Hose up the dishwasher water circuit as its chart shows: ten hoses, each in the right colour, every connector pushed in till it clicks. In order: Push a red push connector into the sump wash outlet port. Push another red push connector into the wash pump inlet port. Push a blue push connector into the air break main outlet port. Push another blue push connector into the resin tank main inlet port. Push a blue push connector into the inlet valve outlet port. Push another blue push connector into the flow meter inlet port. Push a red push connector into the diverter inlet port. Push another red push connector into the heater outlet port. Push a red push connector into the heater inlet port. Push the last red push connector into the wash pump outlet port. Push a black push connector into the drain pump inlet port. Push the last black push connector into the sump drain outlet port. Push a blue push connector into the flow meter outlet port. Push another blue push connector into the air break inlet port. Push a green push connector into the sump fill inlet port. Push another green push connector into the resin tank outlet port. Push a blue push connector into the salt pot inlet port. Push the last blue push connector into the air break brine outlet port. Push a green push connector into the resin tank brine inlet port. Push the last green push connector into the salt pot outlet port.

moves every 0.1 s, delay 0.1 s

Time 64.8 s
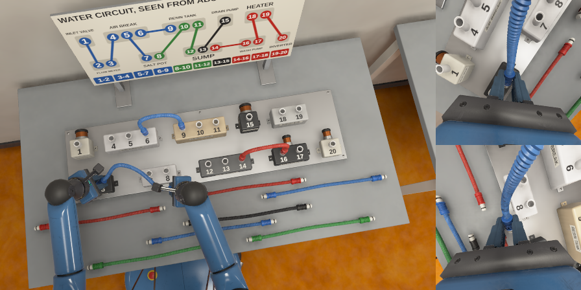C578 R460816281461591516502483599020e515759198 L404811287521594525551511415020e404759194

R443496504500502519500 L482492526510494487500
R443495504500502518500 L483493524510495487500
R443494503500502518500 L483494524510495487500
R444492503499503518500 L484495523510494487500
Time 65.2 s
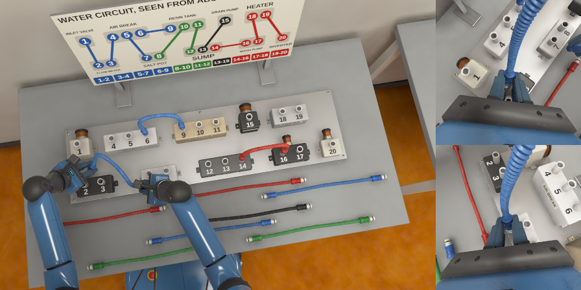C578 R435814283438577517509485598020e512759204 L396807299537583541561512421020e401758200

R445491504499504518500 L483494523510493487500
R447492504499504516500 L483494522510493487500
R448493503498504515500 L483495520510493487500
R450495502498505513500 L484495520509493486500
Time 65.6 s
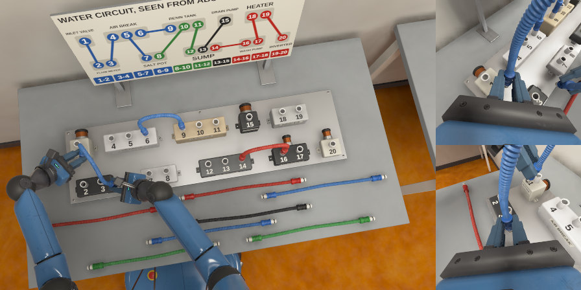C578 R411810284421559520517490598020e506758212 L389804309548567556570509429020e397757205

R454498502498505511500 L485496519509493486500
R461501501498504509500 L486498516508493489500
R469504501498504506500 L488500512506494491500
R479508500499503503500 L493504508504496493500
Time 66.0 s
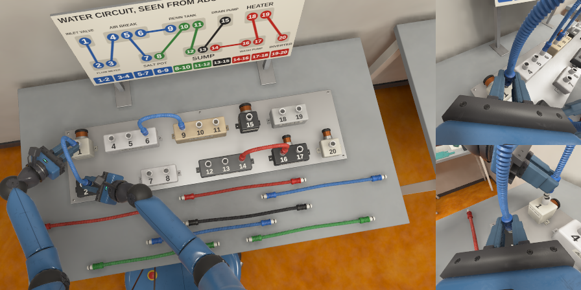C578 R390808285414545523525497597020e496756219 L382802318553549569578503438020e391755210

R488509500499501501500 L496507505503497496500
R495507500 L498506502501498498500
R499503500500500500500
hold
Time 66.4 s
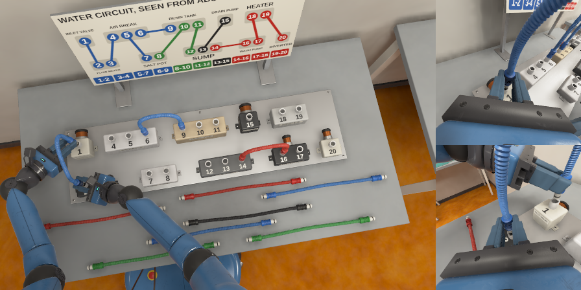C578 R384811285413543525527500596020e490754223 L380804320553542574581500442020e389754213

hold
R500501500
hold
L501501501
hold
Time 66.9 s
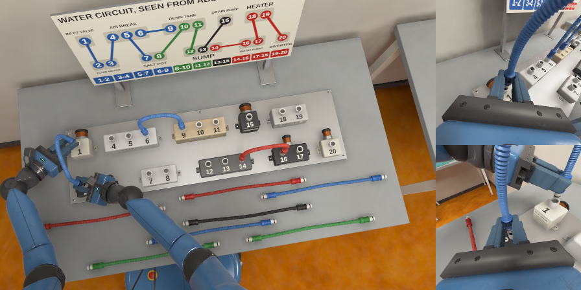C578 R384811285413543525527500596020e491754222 L380804320553542574581500442020e389754213

hold
hold
R500502500 L500502501
R500505501500500501500 L500504501
R500508501 L501506501
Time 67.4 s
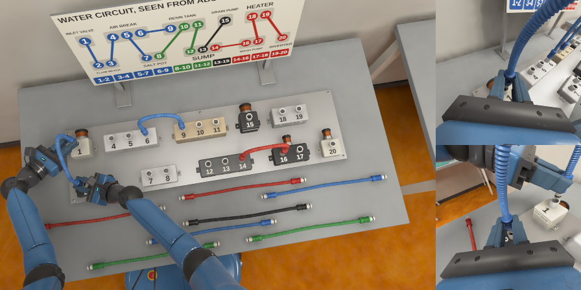C578 R384811285413543525527500596020e490754223 L380804321553542574581500442020e389753213

R500509500 L501509500
R500510500 L500510499
R500510500 L500510499
R500512500 L500513500
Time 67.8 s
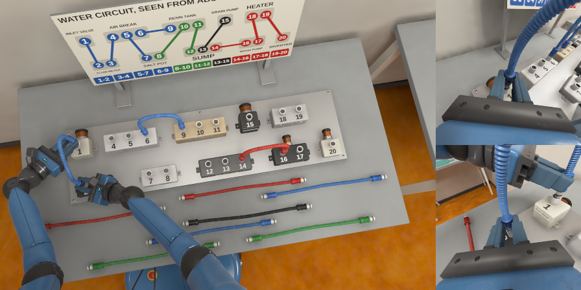C578 R384815285413542525527500596020e489754224 L380807321553542574581500442020e388753215

R500515500 L501514501
R499516500 L502515502
R498514500 L502514502
R498514501 L502514503
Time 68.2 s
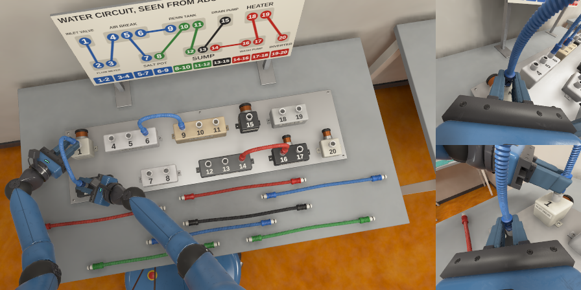C578 R384817285412541526528499596020e486752226 L380810320553541574582500442020e387752217

R497513501 L502513503
R498508500 L502508503
R499504500 L502504502
R500501500 L501501501
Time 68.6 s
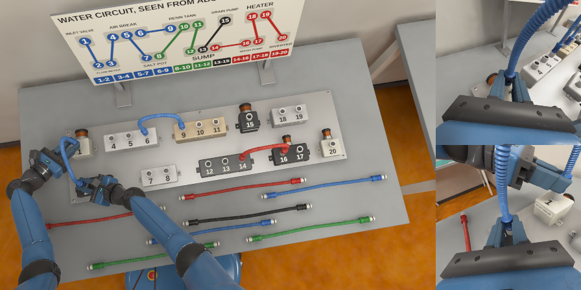C578 R384818285412541526528500596020e485752227 L380811321552541574582500442020e386751217

R500499500 L501499501
hold
hold
R500499500500500500510 L501499501501500500510
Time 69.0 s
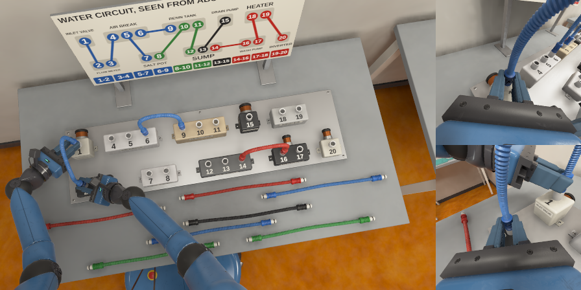C578 R384818285413542525527500596020e487753226 L380811321553542574581500442020e387752216

R500499500500500500509 L501499501501500500509
hold
hold
hold
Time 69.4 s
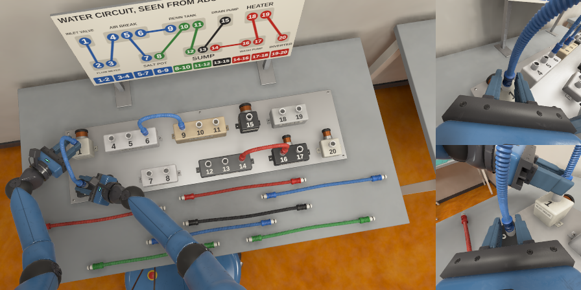C578 R383818286413542525528500596030e487752226 L380811321553542574581500442029e387752216

R501502500
R502501500 L499500498
R510497497 L494497492
R518493494 L489494484499501501500
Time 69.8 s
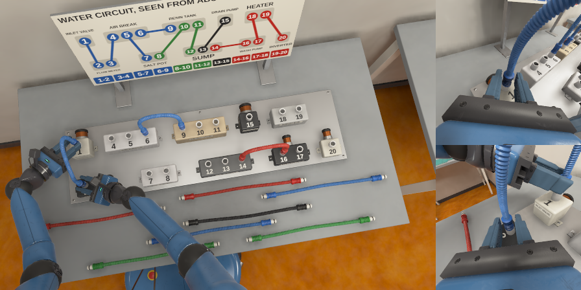C578 R385817285413542525527500596029e487753226 L380810320553542574581500442029e387752216

R523492491501498498500 L487494477498502505500
R525493490501495495500 L487498473496504509500
R522497491501493492500 L488505474495506512500
R518502492501493490500 L490510477494507514500
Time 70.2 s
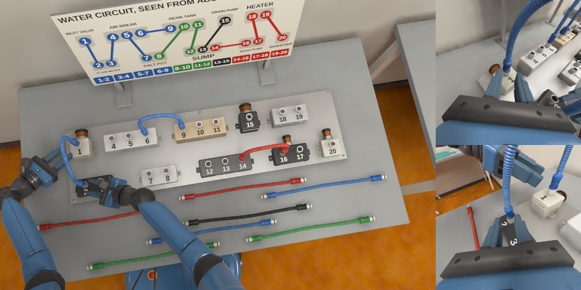C578 R395814281414547521523498597029e497756218 L374808310551550570579505438029e389755209

R516507494500493488500 L490513478492507515500
R516509495500494487500 L490513478492506515500
R517509495500494485500 L491512478492506515500
R518510494499495484500 L492512477491506515500
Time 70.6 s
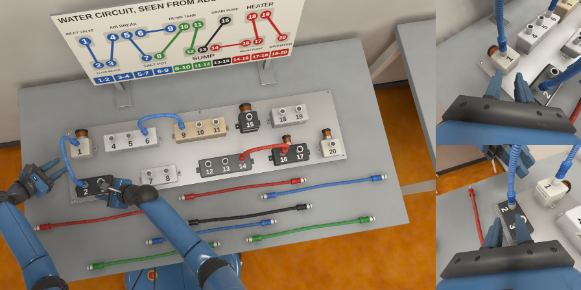C578 R402816279423562513512494599029e501757216 L369813300544568558570515430029e391756205

R519510495499496484500 L492511477491506515500
R519511495500496483500 L492511476491506514500
R518510495500496483500 L491510477491506514500
R518510494499497482504 L491511476491506514504
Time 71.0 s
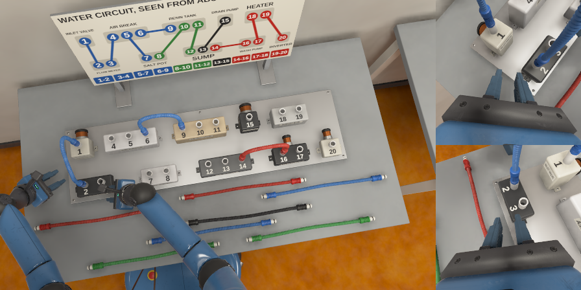C578 R410821276440580508504493600029e501757216 L365818290532583545559519422029e395757201

R519510494499497482500 L492510476491505514500
R519509494500497482500 L492510476491505514500
R519508493500497482500 L492509476491506514500
R519507493500497482500 L491508476490506514500
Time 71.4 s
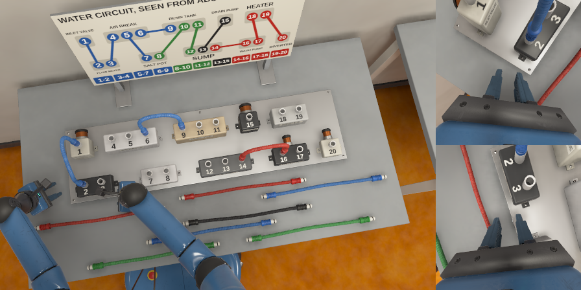C578 R419824274463593505497493600033e498757217 L362822279516594531548520414032e398758197

R519507494500498482500 L491507477490506514500
R519506493500498482500 L491507477491506514500
R520505493500498482500 L490507477491506514500
R520504493500498482500 L490506477491505514500
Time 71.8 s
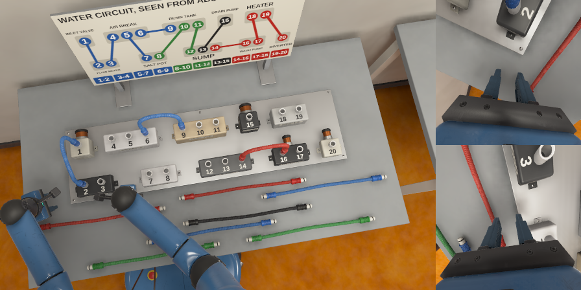C578 R427827271489599504492495600033e495756218 L357824269497599517536517408033e402759193

R521503492500498482500 L491504477491505514500
R520502492501498482500 L491503477490506514500
R521501492501498482500 L491503477490506514500
R520500491500498483500 L492503478491506513500
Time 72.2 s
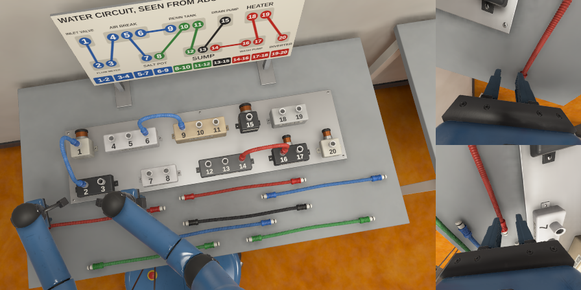C578 R436827267516598505488497599033e491755219 L353826259477597504525510404033e405759188

R518499492500498485500 L493503480492505511500
R515499493501498487500 L494502483493504509500
R512500495501499490500 L496501487495504507500
R508500496500500493500 L497501491496503506500
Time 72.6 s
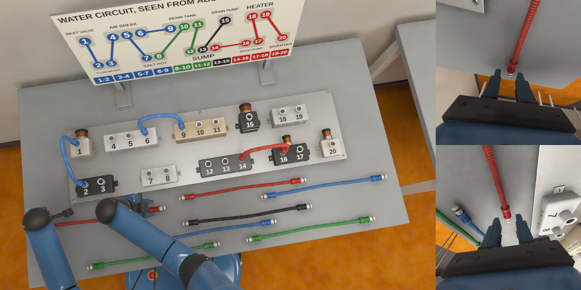C578 R444827264537593507485499599033e488754219 L350826251462592495516502401033e408759183

R504500498500500496500
hold
hold
L500501500
R500502500 L500502500
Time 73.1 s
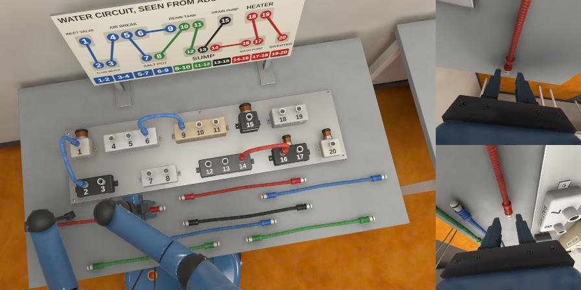C578 R445826263542591507485500599033e487754219 L350826249458591494515500401033e408759182

R501508500 L499508500
R502515501499500499500 L497515501500499501500
R501519502 L498520501
R499520501 L500521501
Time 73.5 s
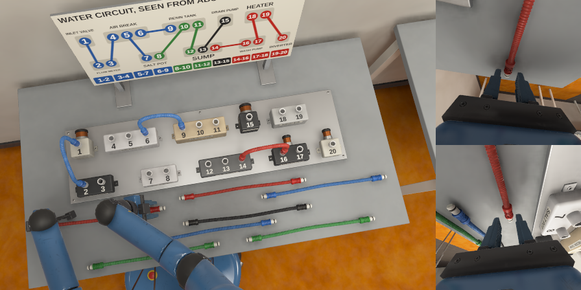C578 R446831263542590506485501599033e486754220 L349830249458590493515500401033e408759183

R500517500 L500517500
R500512500 L500512500
hold
L501502499
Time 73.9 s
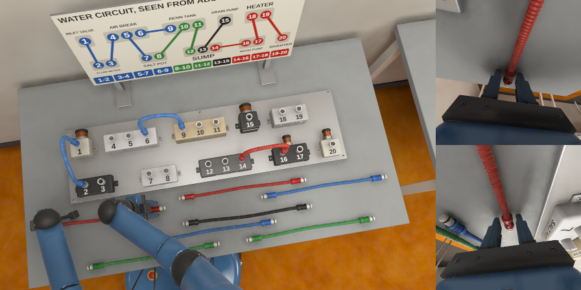C578 R446837264543590506485501599033e483752222 L349837249458590493516500401033e407759185

hold
R500502500500500500467 L500501500500500500467
R500502500
hold
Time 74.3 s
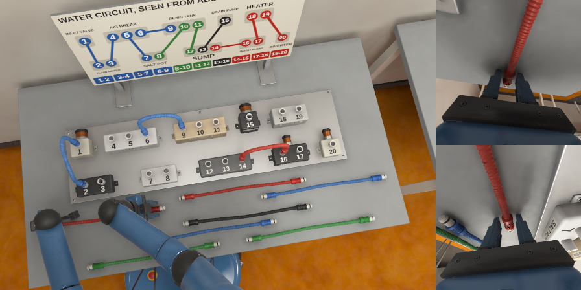C578 R446837264542590506485501599033e483752222 L349837249458590493515500401033e407759185

hold
hold
hold
hold
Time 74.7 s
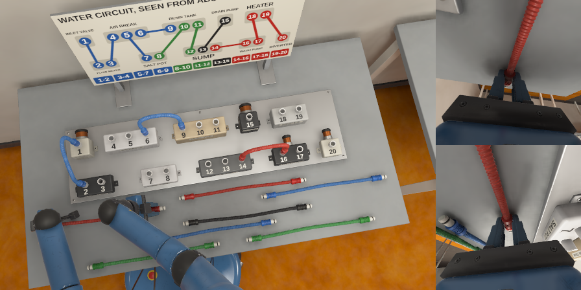C578 R446837264542590506485501599020e483752222 L349837249458590493515500401020e407759185

hold
R500492500500500503500 L501492500501500497500
R499482500499500507500 L501483500501500493500
R498478499498500510500 L502478499501500490500
R498478499498500513500 L503477500502500487500
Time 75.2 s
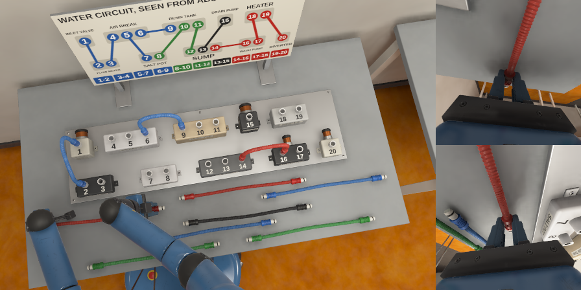C578 R445832264536593505485500599020e488754219 L349832249464593494515500401020e407759184

R497479500498500515500 L504479501502500485500
R495482500497500515500 L504482501502500484500
R495486500498500514500 L504487501502500486500
R495491500498500512500 L504492501502500488500
